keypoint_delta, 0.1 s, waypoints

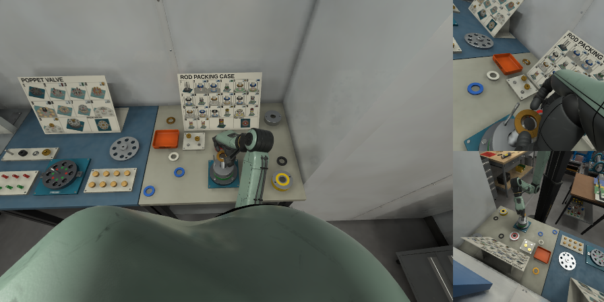R -18 705 417, -15 99 -8, -52 -1 85, 28, tips 22 24 130, 22 88 131, 8 54 77, -13 52 68. Base. Head 34 58. Camera 880, 0 85 53, 100 0 0

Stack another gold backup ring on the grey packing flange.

R508502505482498506498499480t500516495i502483494m500500500r500500500 B500500499 E499500
